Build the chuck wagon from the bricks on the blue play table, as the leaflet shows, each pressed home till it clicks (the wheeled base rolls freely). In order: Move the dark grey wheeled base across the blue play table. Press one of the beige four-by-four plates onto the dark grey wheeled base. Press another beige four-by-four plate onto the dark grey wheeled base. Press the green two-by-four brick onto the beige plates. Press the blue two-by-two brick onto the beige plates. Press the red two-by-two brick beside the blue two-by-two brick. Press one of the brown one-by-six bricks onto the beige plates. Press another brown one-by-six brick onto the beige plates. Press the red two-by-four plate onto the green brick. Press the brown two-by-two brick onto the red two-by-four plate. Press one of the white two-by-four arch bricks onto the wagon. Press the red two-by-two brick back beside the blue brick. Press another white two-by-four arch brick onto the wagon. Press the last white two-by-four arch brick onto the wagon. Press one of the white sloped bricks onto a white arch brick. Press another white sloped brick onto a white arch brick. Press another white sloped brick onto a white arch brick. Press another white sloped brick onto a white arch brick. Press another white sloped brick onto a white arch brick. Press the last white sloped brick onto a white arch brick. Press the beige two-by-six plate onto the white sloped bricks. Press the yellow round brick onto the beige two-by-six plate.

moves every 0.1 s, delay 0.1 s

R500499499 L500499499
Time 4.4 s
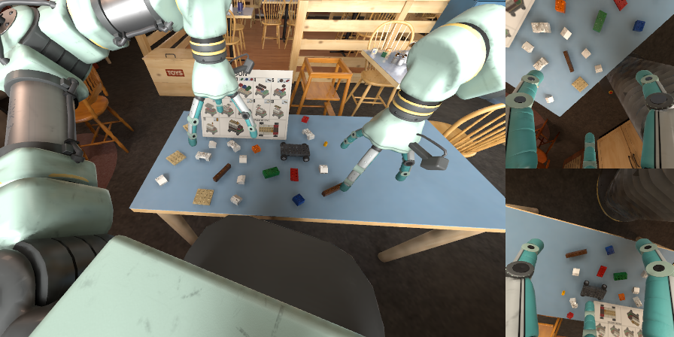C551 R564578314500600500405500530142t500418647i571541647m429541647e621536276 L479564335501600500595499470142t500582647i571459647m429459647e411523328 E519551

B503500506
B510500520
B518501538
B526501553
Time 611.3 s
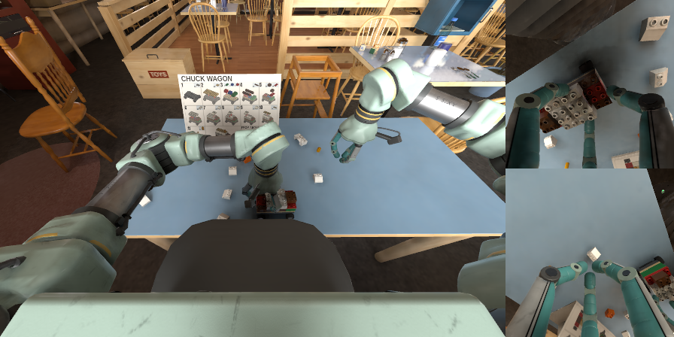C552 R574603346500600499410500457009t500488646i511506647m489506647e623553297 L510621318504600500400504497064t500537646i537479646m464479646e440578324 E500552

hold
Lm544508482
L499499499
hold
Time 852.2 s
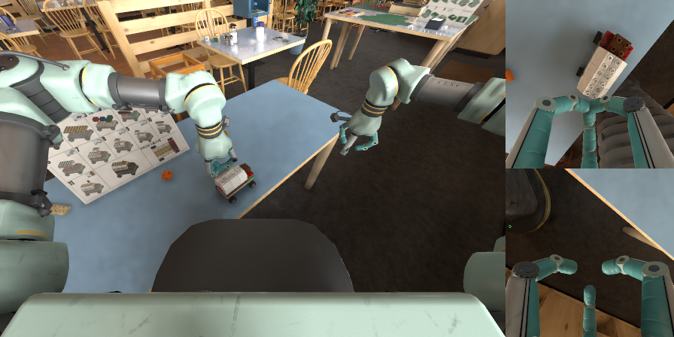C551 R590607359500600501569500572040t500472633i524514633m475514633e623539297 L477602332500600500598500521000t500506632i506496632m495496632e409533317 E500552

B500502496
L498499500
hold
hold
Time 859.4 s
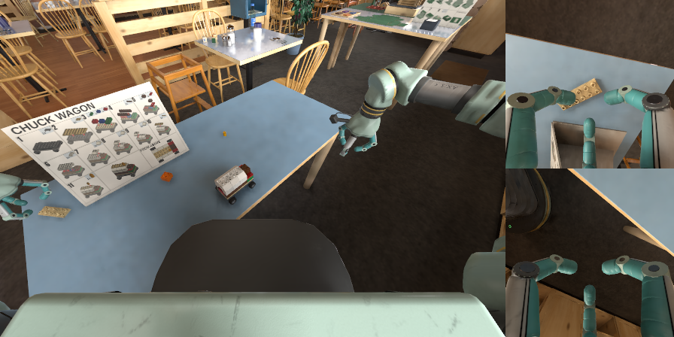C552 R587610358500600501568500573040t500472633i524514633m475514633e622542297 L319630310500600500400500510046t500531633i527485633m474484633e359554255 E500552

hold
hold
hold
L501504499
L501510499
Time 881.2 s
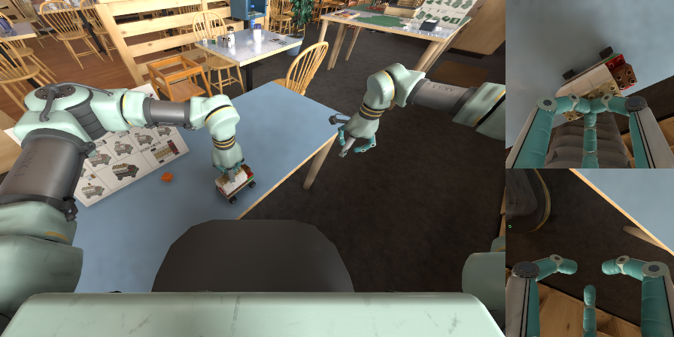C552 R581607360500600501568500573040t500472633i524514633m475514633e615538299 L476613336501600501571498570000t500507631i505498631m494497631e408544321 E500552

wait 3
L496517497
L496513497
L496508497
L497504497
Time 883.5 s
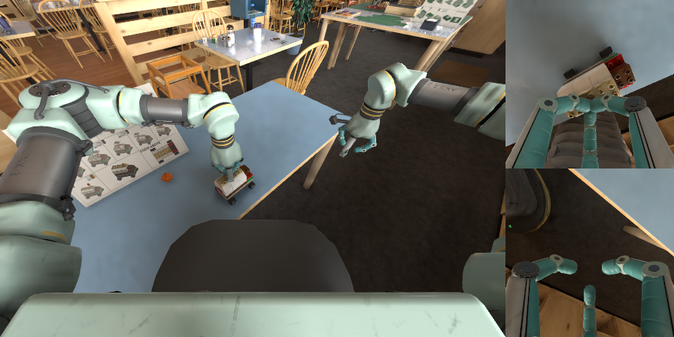C552 R586612358500600501568500573040t500472633i524514633m475514633e620543296 L480616333501600500572499570000t500507632i505497633m494497633e412547318 E500552

L499487499
L499486499
L498485499
L499488498
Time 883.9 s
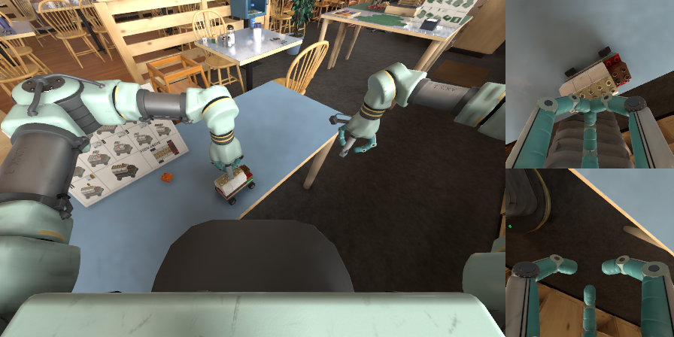C552 R586612358500600501568500573040t500472633i524514633m475514633e620543296 L480613333501600500572499570000t500507632i505497633m494497633e412545318 E500552

hold
L499496499
hold
hold
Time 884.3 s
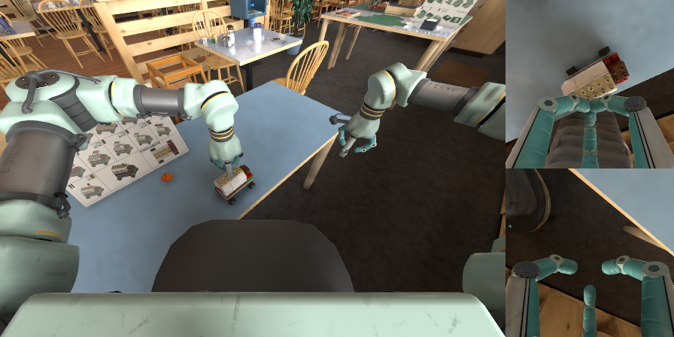C552 R586612358500600501568500573040t500472633i524514633m475514633e620543296 L480610333501600500572499570000t500507632i505497633m494497633e411543318 E500552

L499499499
L499498499i487507489
L499492499t500499497i495503494m506503494
L497486498t500512501i510494499m491494499
L488481495t500518500i517490499m480488500
L476480489t500518502i518489501m482489501
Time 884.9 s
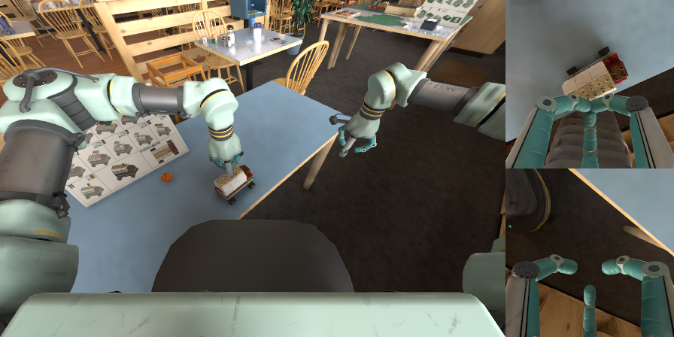C552 R586612358500600501568500573040t500472633i524514633m475514633e620543296 L480609333501600500572499570001t500510631i507497632m493497631e411542318 E500552

L464483484t500514501i514491501m486492501
L455487481
L453490479
L455492480t500501499
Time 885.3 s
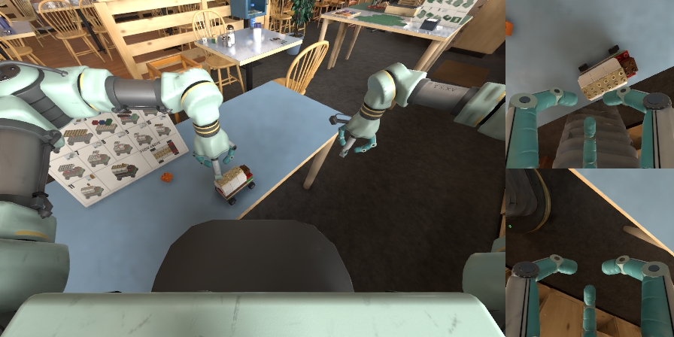C552 R586612357500600501568500573040t500472633i524514633m475514633e620543296 L471604329501600501572499570043t500530633i525485632m474485633e402539313 E500552

L462494483
L470495486
L481497491
hold
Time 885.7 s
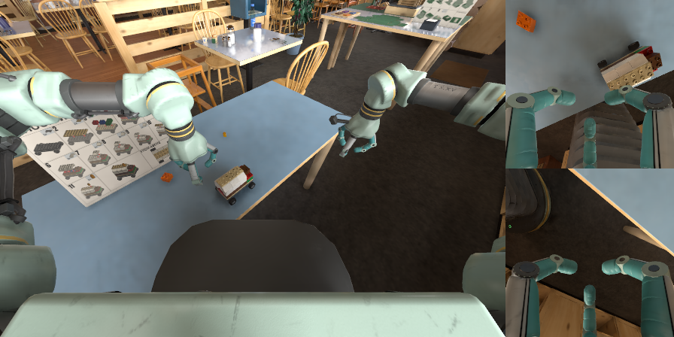C552 R586612358500600501568500573040t500472633i524514633m475514633e620543296 L459602324501600501572499570046t500531632i526484632m473485633e391538305 E500552

hold
hold
hold
B500500501
B501498508
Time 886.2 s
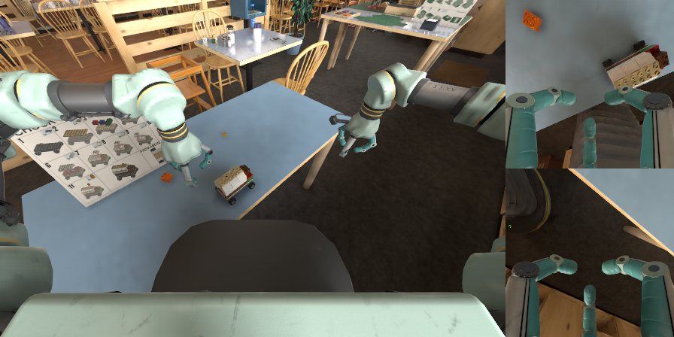C552 R586612358500600501568500573040t500472633i524514633m475514633e620543296 L456601323501600500572499570046t500531632i526484632m473485633e388538303 E500552

B503494522
B505489538
L500499500 B507486552
B508483563
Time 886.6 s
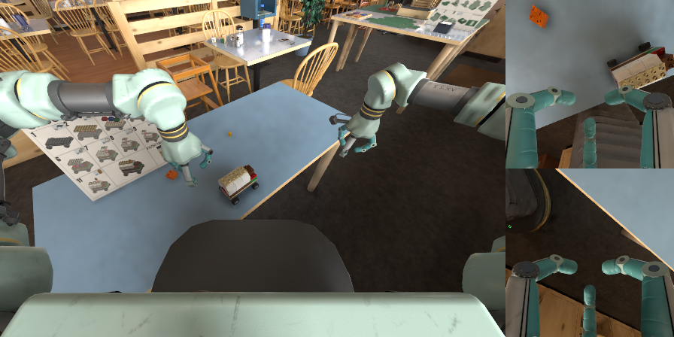C552 R583610360500600501567500575040t500472633i524514633m475514633e619542300 L454600323501600500570499571046t500531632i526484632m473485633e387536302 E500552

B509481569
B509480572
B509481570
B509483565
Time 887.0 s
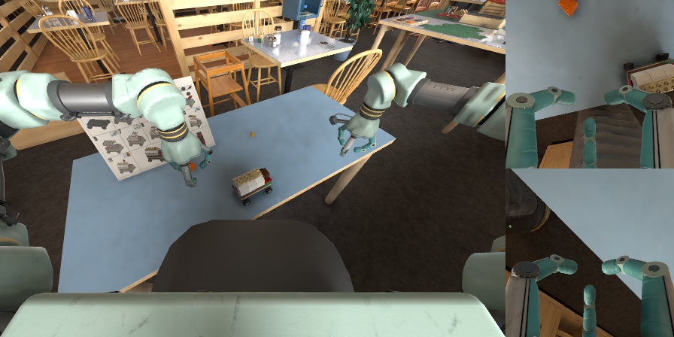C552 R589612361500600501567500574040t500472633i524514633m475514633e625544300 L460602324501600500570499571046t500531632i526484632m473485633e393538303 E500552

B508485556
B506488544
B503493528
B501497513
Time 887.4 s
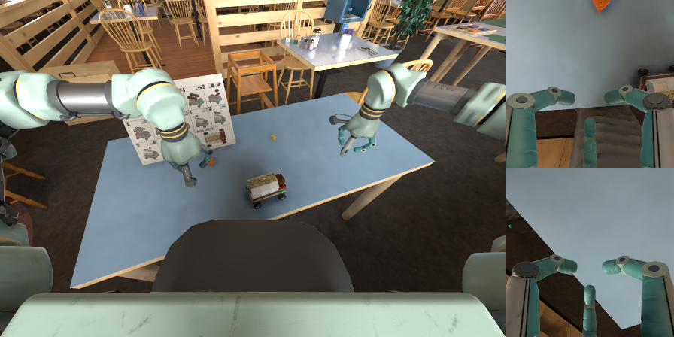C552 R585607357500600500567500574040t500472633i524514633m475514633e619538296 L455597321501600500571499571046t500531632i526484632m473485633e388533300 E500552

B501497510
B501493521
B502489538
B503485552
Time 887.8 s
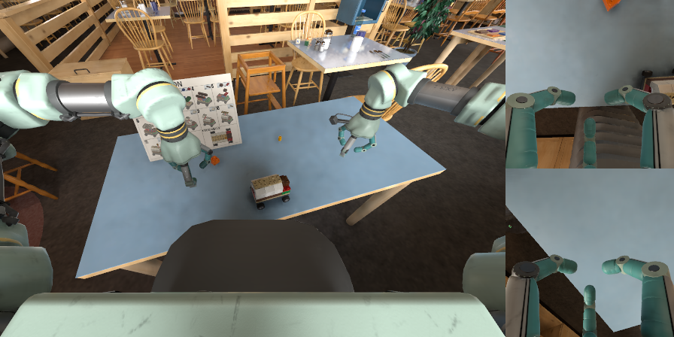C552 R585606357500600501568499574040t500472633i524514633m475514633e620538296 L456596321501600501571499570046t500531632i526484632m473485633e388533301 E500552

B504481562
B505479569
B505478573
B505479572
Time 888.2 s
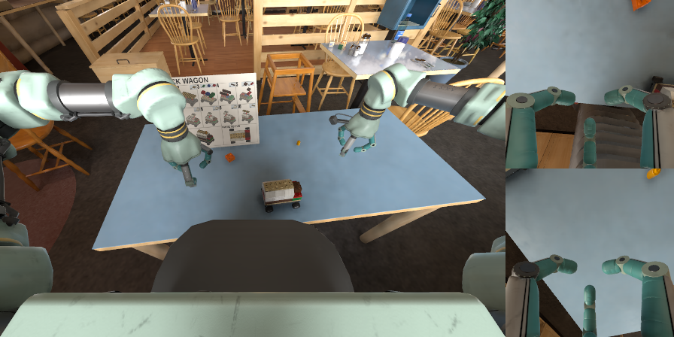C552 R583613360500600501566500575040t500472633i524514633m475514633e620544300 L455602322501600500569499572046t500531632i526484632m473485633e388538300 E500552

B504480566
B503483557
B503487546
B502491532
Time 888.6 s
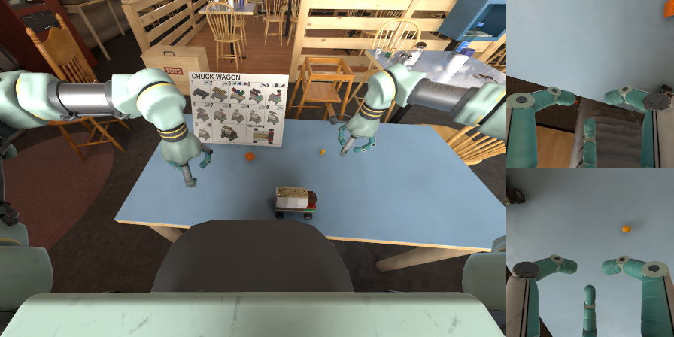C552 R590609361500600500567500575040t500472633i524514633m475514633e625541300 L461599324501600500570499571046t500531632i526484632m473485633e393535302 E500552

B501495515
hold
hold
hold
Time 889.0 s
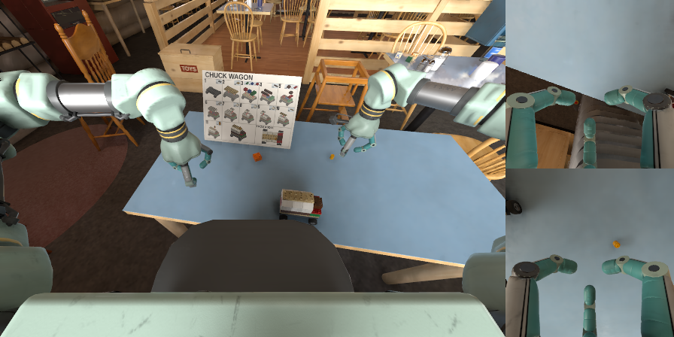C552 R585612359500600501567500574040t500472633i524514633m475514633e620543298 L456601323501600500571499571046t500531632i526484632m473485633e388537303 E500552

hold
hold
R500503505t500502499i499499499m501499499
R501508512500499500500t500505498i496497498m505497498
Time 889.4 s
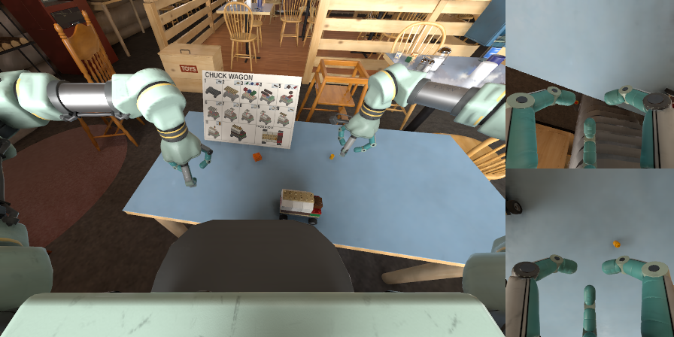C552 R585612360500600501567500574040t500472633i524514633m475514633e620543298 L456601324501600500571499571046t500531632i526484632m473485633e389537303 E500552

R503516521t500504500i497498500m503498500
R505522529500498500500t500502499i497498499m503498499
R506530535500497500500t500505497i493496496m507496496
R506535538500496500500t500500499i498499500m502499500
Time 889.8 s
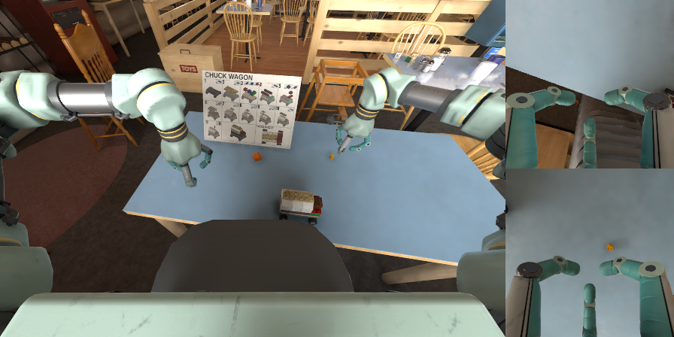C552 R586617367499600500566500575031t500476632i520511632m479512632e617545302 L456601324501600500571499571046t500531632i526484632m473485633e389537303 E500552

R504539533t500502500i496498499m504498499
R503539526501497499500t500498503i503502503m497502503
R501535515t500498502i503502502m497502502
R501529507501498500500t500498501
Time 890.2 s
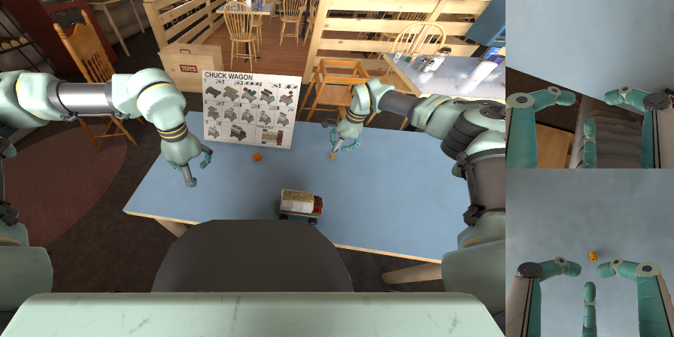C552 R588629377499600500564501577027t500477632i518510632m482510632e608553310 L456601323501600500571499571046t500531632i526484632m473485633e389537303 E500552

R501518501
R501509499
hold
hold
